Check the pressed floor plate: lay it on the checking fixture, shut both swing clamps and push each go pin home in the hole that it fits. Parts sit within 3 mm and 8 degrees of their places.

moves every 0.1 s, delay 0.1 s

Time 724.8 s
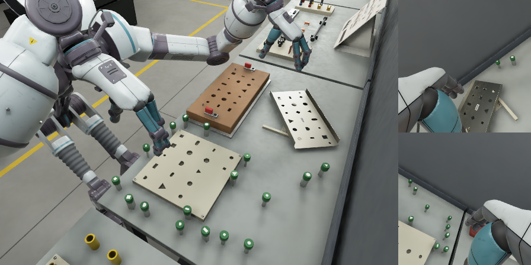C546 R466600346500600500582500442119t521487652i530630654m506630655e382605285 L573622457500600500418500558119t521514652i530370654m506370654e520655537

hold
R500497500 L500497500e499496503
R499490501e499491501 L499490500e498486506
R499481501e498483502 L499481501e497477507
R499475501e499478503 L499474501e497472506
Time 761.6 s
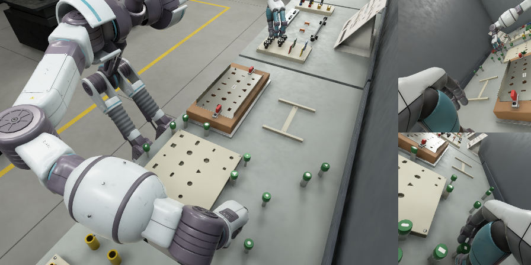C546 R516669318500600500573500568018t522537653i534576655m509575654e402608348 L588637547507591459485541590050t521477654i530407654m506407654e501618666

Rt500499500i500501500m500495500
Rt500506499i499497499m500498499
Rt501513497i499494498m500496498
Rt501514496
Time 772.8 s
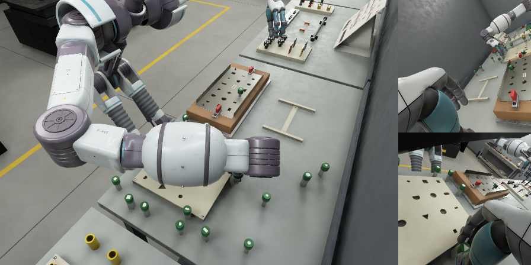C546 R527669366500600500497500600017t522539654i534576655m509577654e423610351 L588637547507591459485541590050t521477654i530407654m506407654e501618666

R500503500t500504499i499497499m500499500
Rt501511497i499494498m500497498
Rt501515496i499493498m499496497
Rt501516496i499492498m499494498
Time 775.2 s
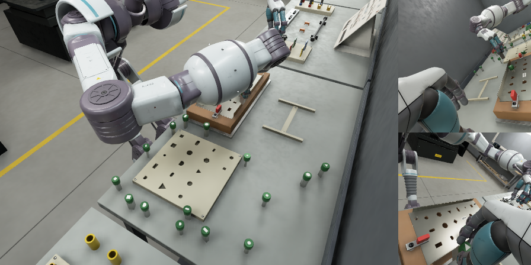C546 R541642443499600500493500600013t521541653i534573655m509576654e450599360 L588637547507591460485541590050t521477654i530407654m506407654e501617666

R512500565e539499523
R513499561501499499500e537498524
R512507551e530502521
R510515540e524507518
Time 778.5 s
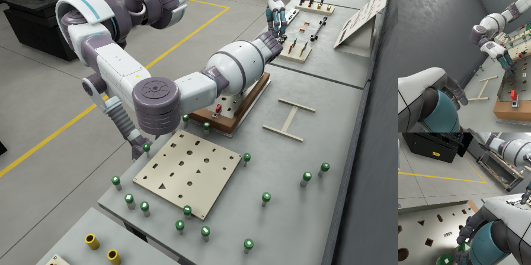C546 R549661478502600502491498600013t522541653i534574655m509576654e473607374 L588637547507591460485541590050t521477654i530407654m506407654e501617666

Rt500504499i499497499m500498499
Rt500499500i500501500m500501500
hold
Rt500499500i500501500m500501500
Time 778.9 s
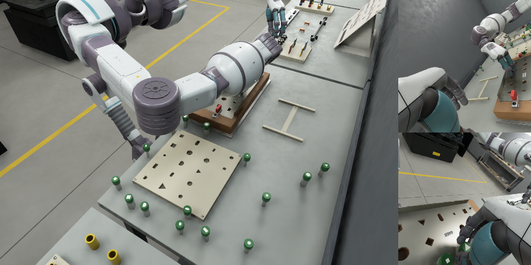C546 R548662478502600502491498600015t522540653i534574655m509577654e473607374 L588637547507591459485541590050t521477654i530407654m506407654e501618666

Rt500499500i500501500m500501500
Rt500497500i500503500m500503500
Rt500493500i500509500m500507500
Rt500491500i499511499m500510500
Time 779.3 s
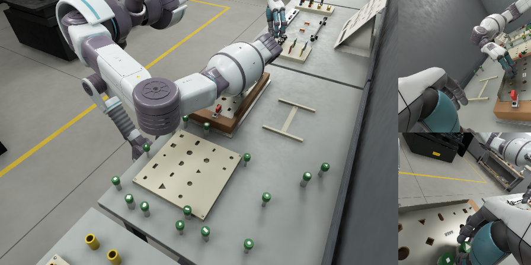C546 R549662478502600502491498600020t522538653i535577655m509579654e473607374 L588637547507591459485541590050t521477654i530407654m506407654e501618666

Rt500494500i499508499m500506500
Ri499503500m500502500
Rm500499500
Ri500499500
hold
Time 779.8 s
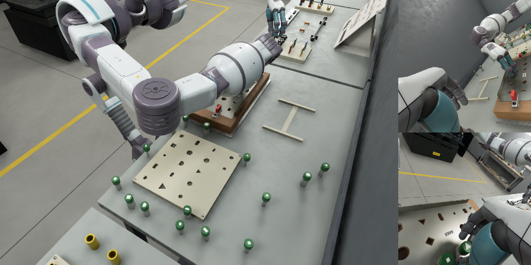C546 R549662478502600502491498600035t522530653i534586655m509586654e473607374 L588637547507591459485541590050t521477654i530407654m506407654e501618666

hold
R500492500
R500482499
R496471496500498500500e498485498
R489467492500495500500e494483495
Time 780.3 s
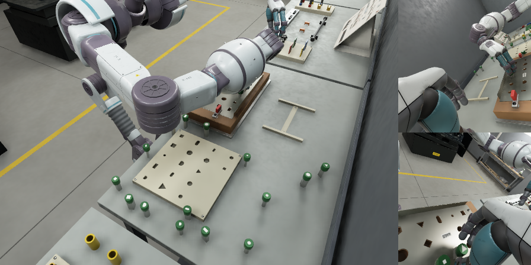C546 R548657477502600502491498600035t522530653i534585654m509586654e473606374 L588637547507591459485541590050t521477654i530407654m506407654e501618666

R472478481500488500500e483491487
R455494470499482501500e474502481
R448502464499479501500e469507479
R446502463499478501500e466506479
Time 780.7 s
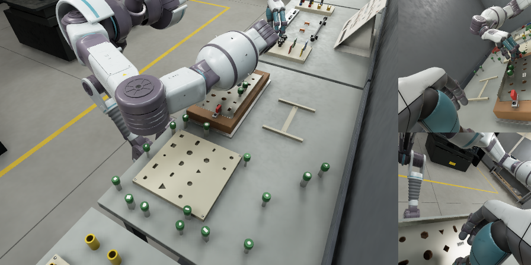C546 R534649468502600501471499596035t522530653i534585654m509586654e466602369 L588637547507591459485541590050t521477654i530407654m506407654e501618666

R446501463499478502500e465503480
R447501464499478502500e467502483
R448504466499478502500t499500500e466503484
R450506467499479502500e467503486
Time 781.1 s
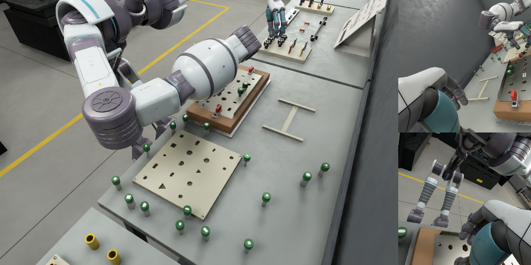C546 R511650452502600502442500581035t522530653i534585654m509586654e450604360 L588637547507591459485541590050t521477654i530407654m506407654e501618666

R452510468498480502500e467504487
R455515470498482502500e468506489
R465520477498485502500e475507492
R477524484499490502500
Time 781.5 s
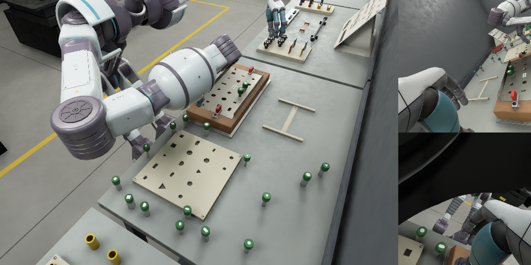C546 R491654439502600501422501562035t521530653i534585654m509586654e434606354 L588637547507591459485541590050t521477654i530407654m506407654e501618666

R489521491499495501500
R497515496499498501500
R500507498
hold
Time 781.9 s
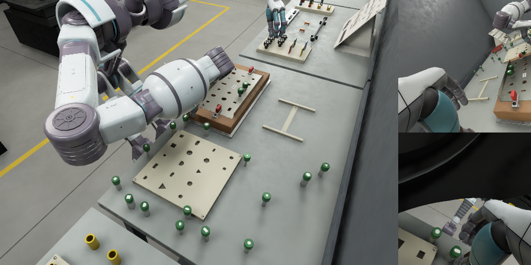C546 R487662436501600500417500556035t521530653i534585654m509586654e428610352 L588637547507591459485541590050t521477654i530407654m506407654e501618666

R500500500
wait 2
R499503499
R498506498t500502500i500499500m500498500
R497509497t500505500i500496500m500495500
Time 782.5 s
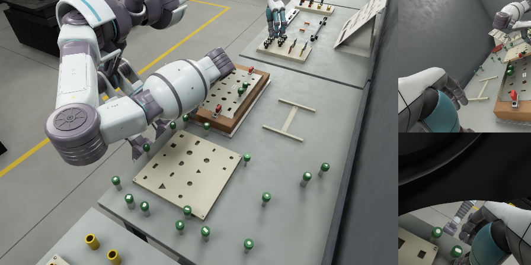C546 R487663435500600500417500556035t521530653i534585654m509586654e429610352 L588637547507591459485541590050t521477654i530407654m506407654e501618666

R498511497
R499511498t500505500i500495500m500495500
R500510500t500504500i500495500m500495500
R501507501t500504500i500495500m500495500
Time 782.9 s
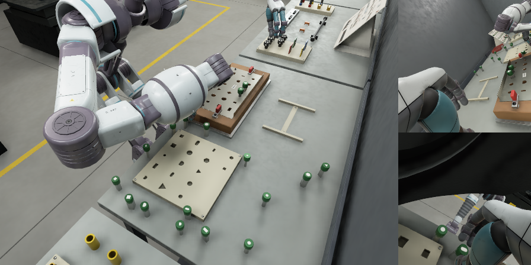C546 R486667434500600500417500556026t521535653i534581654m509581654e427613352 L588637547507591459485541590050t521477654i530407654m506407654e501618666

R501504500t500504500i500495500m500495500
R500502500t500504500i500495500m500495500
Rt500499500i500495500m500500499
R500501500t500506498i499498499m500498499
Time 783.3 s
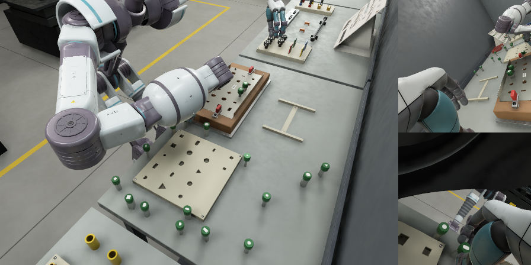C546 R486669434500600500417500556017t521538654i534576655m509576655e427614352 L588637547507591459485541590050t521477654i530407654m506407654e501618666

Rt501513496i499496498m500495497
Rt501514496
hold
R500499500
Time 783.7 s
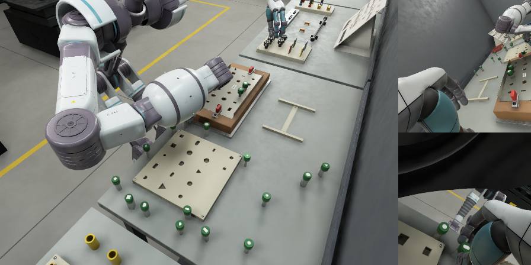C546 R486669434500600500417500556015t521540653i534575654m509576654e427614352 L588637547507591459485541590050t521477654i530407654m506407654e501618666

R500495500t501511497i499495498e501494500
R501488500e501490499
R502476502500501500500e502487499
R504466506500505500500e503484499
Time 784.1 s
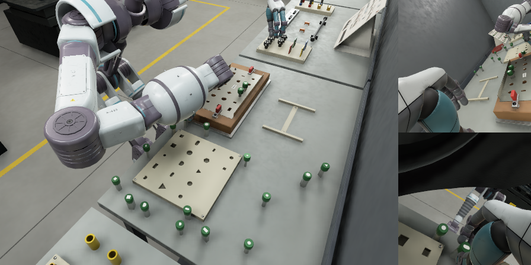C546 R486667434500600500417500556015t521540653i534575654m509576654e427612352 L588637547507591459485541590050t521477654i530407654m506407654e501617666

R512461517500514500500t501513497i499494499m499494498e509482501
R520463531501524501500t502515496m499493498e513483502
R528474542501534501500t502516495i499492498m499492497e516487504
R535486548501541500500e515491504
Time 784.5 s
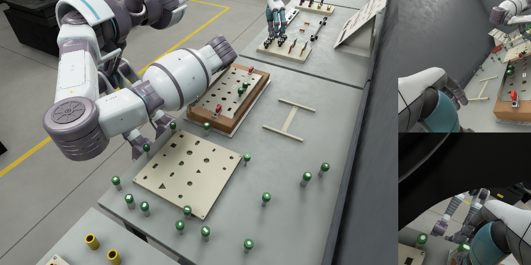C546 R491651442500600500431500572014t521541653i534576655m509575654e431605353 L588637547507591460485541590050t521477654i530407654m506407654e501618666

R537494551502545500500t501516495i498491497m500491497e516492506
R537496552502545499500e515489505
R534498549502542498500e517486507
R532499546502538497500e519483508
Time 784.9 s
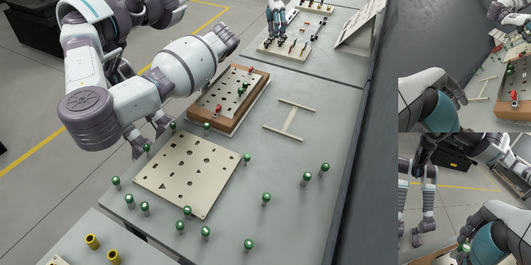C546 R507648463498600499487501599013t522541653i534575655m509575654e440599356 L588637547507591460485541590050t521477654i530407654m506407654e502618666

R529501542503534497500e520478510
R526503538503531498500e524478514
R523506533502528498500e525480515
R518509527501522498500 Le500502500
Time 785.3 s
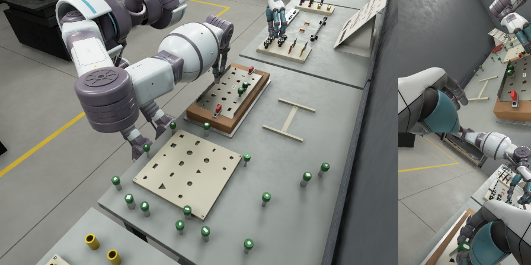C546 R520648482499600501539500592013t522541653i534575655m509575655e451589361 L588637547507591460485541590050t521477654i530407654m506407654e501617666

R514511519501516498500
R509511511501511498500
R506509506501506498500e506502503
R502508502500503498500
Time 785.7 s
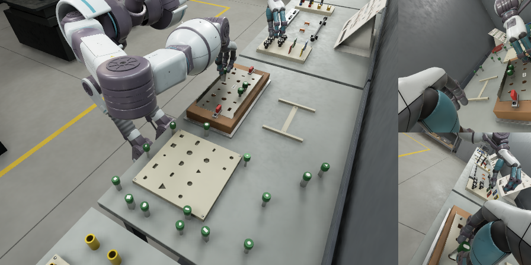C546 R526652491500600502561499579013t522541653i534575655m509575655e460587366 L589637547507591459485541590050t521477654i530407654m506407654e501618666

R501506501
hold
hold
hold
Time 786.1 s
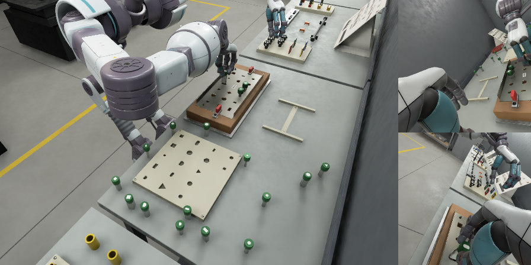C546 R527655491502600502563498577013t522541653i534575655m509575655e461588367 L588637547507591460485541590050t521477654i530407654m506407654e501617666

R499501498501499499500
R499503497502498498500
R499504498
R500505499
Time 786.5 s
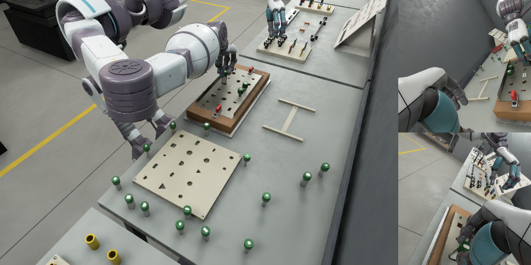C546 R527655491503600503562496578013t522541653i534575655m509575655e460589366 L588637547507591459485541590050t521477654i530407654m506407654e501617666

R501504500
R501503500
R500502500
hold
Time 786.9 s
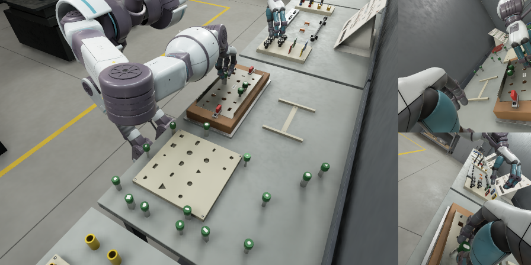C546 R527657491503600503562495579013t522541653i534575655m509575655e460591365 L588637547507591459485541590050t521477654i530407654m506407654e501617666

hold
hold
R501503500
R501507500
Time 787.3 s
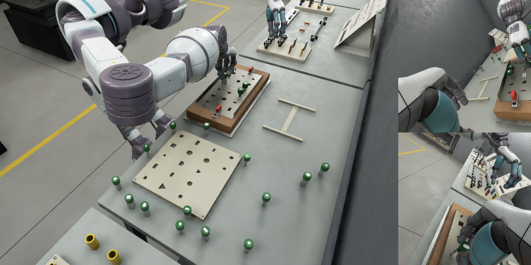C546 R527657491504600503562495579013t522541653i534575655m509575655e460591365 L588637547507591459485541590050t521477654i530407654m506407654e501617666

R500509501
R500508501
R500506500
R500504500t500511497i499492498m500494497
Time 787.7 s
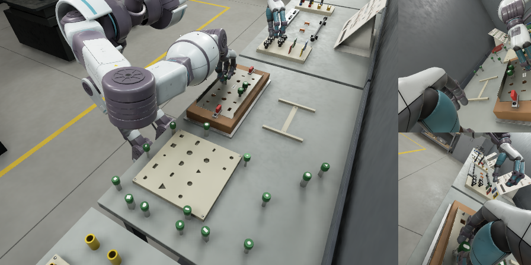C546 R527661491503600503562495579013t522541653i534575655m509575655e460593366 L588637547507591460485541590050t521477654i530407654m506407654e501617666

Rt500504499i500497499m500498499
R500501500t500499500i500501500m500501500
hold
Ri499502500m500501500
Rt500499500m500501500
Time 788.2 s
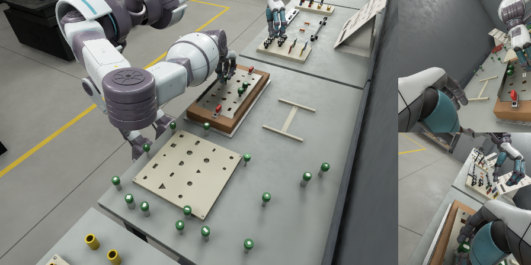C546 R527661491504600503562495579017t522539653i534577655m509576655e460594365 L588637547507591459485541590050t521477654i530407654m506407654e501617666

Rt500498500i500503500m500503500
Rt500493500i500507500m500509500
Rt500490500i500509500m500512500
Rt500493500i500506500m500507500
Rt500497500i500502500m500502500
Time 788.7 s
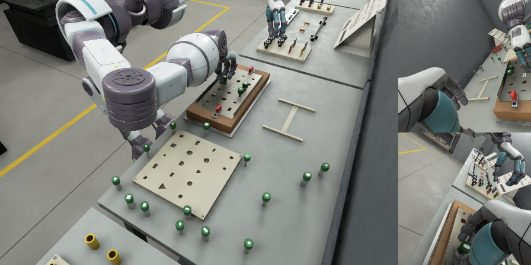C546 R527662491504600503562495579030t521533653i534584655m509584655e460594365 L588637547507591459485541590050t521477654i530407654m506407654e501617666

hold
hold
hold
R499492500e499490500
R500482498
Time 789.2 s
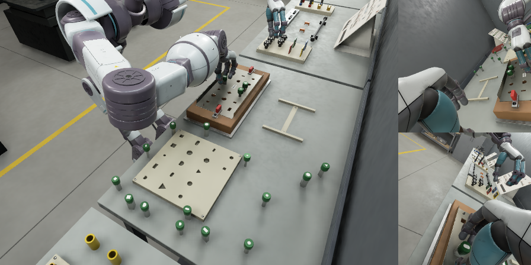C546 R527661491503600503562495579035t521530653i534586655m509586655e460594365 L588637547507591459485541590050t521477654i530407654m506407654e501617666

R505472491500502500500
R511469480500505501500
R522479464500509501500
R532493450499513501500e478494489
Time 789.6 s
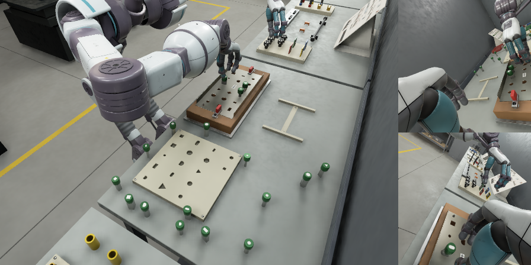C546 R530650485503600503566495575035t521530653i534586655m509586655e456587364 L588637547507591459485541590050t521477654i530407654m506407654e501617666

R537500444499515501500e480499490
R537500444500515500500e481501491
R536500444499515500500e485502493
R536499444499515500500e488499495
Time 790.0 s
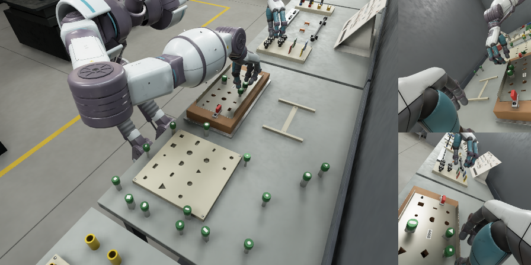C546 R546649460503600502581496559035t521530653i534586655m509586655e447586359 L588637547507591459485541590050t521477654i530407654m506407654e501618666

R536500446499515500500e493499497 Le500498500
R536499448499514500500e496499498
R535502446499514500500e498501499
R534499441499515500500e498501499
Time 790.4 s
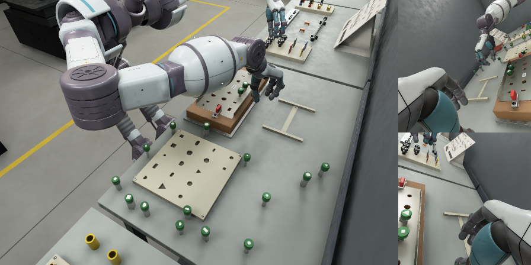C546 R561649437502600502591498541035t521530653i534586655m509586655e444586358 L588637547507591460485541590050t521477654i530407654m506407654e501618666

R534501440499515500500e500501500
R535504440499515500500e506504502
R535505442499514500500e510502504
R532509445499514500500e510503504
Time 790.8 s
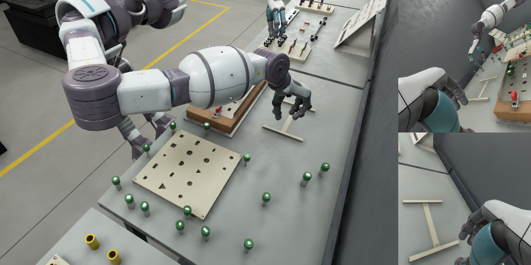C546 R576649410501600501598499519035t521530653i534586655m509586655e445587358 L588637547507591460485541590050t521477654i530407654m506407654e501617666

R532504449498514500500
R532505452498514500500
R532508454499513500500e521505510
R531512455499512500500e522506511
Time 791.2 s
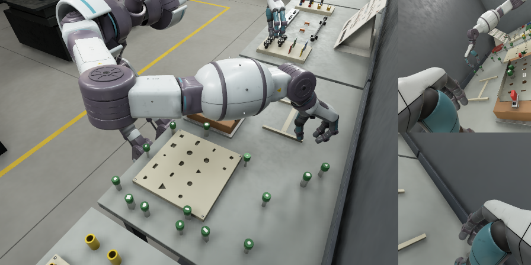C546 R589652388500600501600500499035t521530653i534586655m509586655e451589361 L588637547507591460485541590050t521477654i530407654m506407654e502618666

R526516462499510499500e520507510
R518521472499508499500e514511507
R510517484498505499500
R504515495
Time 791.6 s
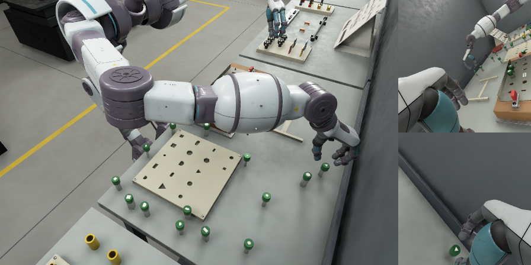C546 R599659373499600501599501485035t521530653i534586655m509586655e459592365 L589637547507591460485541590050t521477654i530407654m506407654e501617666

R502507500
hold
hold
hold
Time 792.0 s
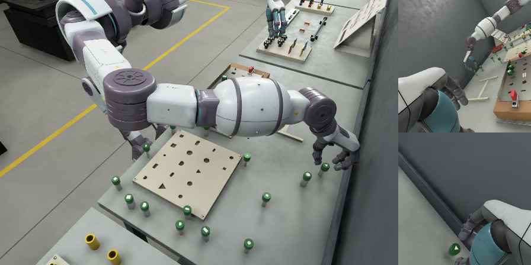C546 R600661372500600500599500484035t521530653i534586655m509586655e460594365 L588637547507591459485541590050t521477654i530407654m506407654e501617666

R502503503
R503507505t500502500i500498500m500498500
R503511506t500505500i500494500m500495500
R502512504
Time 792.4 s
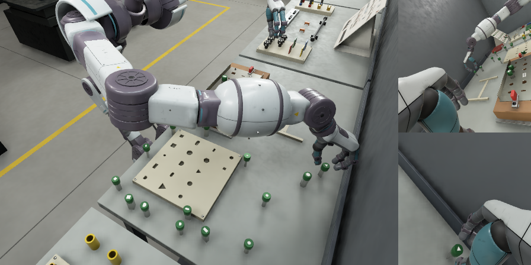C546 R600663374500600500599500484033t521531653i534585655m509585655e461595366 L588637547507591459485541590050t521477654i530407654m506407654e501617666

R501512502t500504500i500494500m500495500
R500511500t500503500i500494500m500495500
R500508500t500503500i500494500m500495500
R500504500t500503500i500494500m500495500
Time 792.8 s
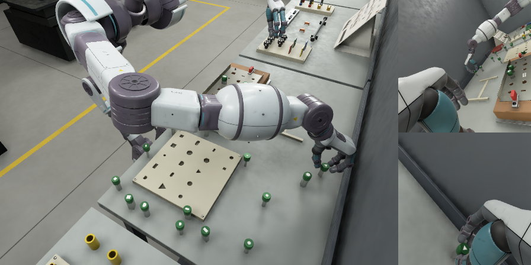C546 R601668374500600500599500484021t522536653i534577655m509579655e462598366 L588637547507591460485541590050t521477654i530407654m506407654e501617666

R500502501t500504500i500494500m500495500
Rt500499500i500499500m500495500
Rt500503499i499497499m500499499
Rt501510497i499495498m500497498
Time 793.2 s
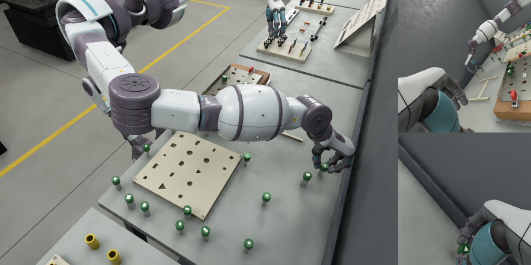C546 R601669375500600500599500484017t521536653i534573655m509574655e462599366 L588637547507591459485541590050t521477654i530407654m506407654e501617666

Rt501514497i499494498m500496498
R500501500t501513497m500495498
R500500500i499493498m500494498
R501496500t501512497
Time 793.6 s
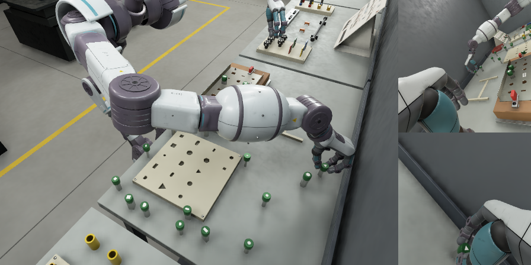C546 R601669375500600500599500484014t522539653i534572655m509575654e462599366 L588637547507591459485541590050t521477654i530407654m506407654e501617666

R501489500e499492500
R499478503500501500500e497486499
R495468508500502500500e496482498
R486463518500504500500e489476495
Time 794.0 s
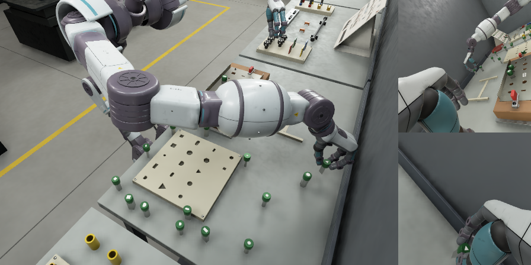C546 R601663375500600500599500483014t521539653i534572655m509575655e461596366 L589637547507591460485541590050t521477654i530407654m506407654e501618666

R478465527500507500500t501513496i498493497e483473493
R472472537500510500500t502514496i498492497m499493497e483473493
R469479544500511500500t502516495m499492496e487477496
R466489546500512501500t502516495i498491497e488481497
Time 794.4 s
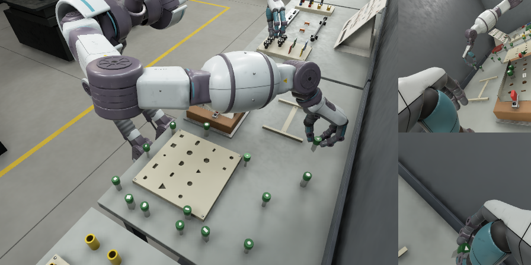C546 R591649389501600499596499472014t521539653i534572655m509574655e455585364 L588637547507591459485541590050t521477654i530407654m506407654e501617666

R464494547501512501500e492483499
R461499548500512501500e495488500
R459501550500512501500e499489502
R459502552500513501500e505488505
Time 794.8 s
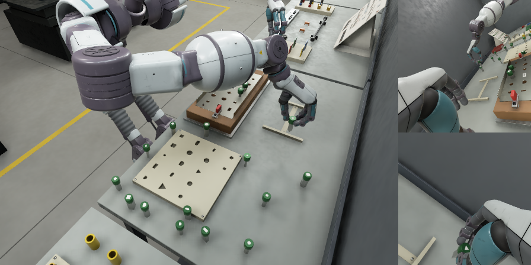C546 R575647409502600499589498455013t522539653i534572655m508574654e451578363 L588637547507591459485541590050t521477654i530407654m506407654e501617666

R460499552500513501500e512489509
R460501553500512501500e517490512
R460504553500512502500e522490515
R462502551500513502500e527489519
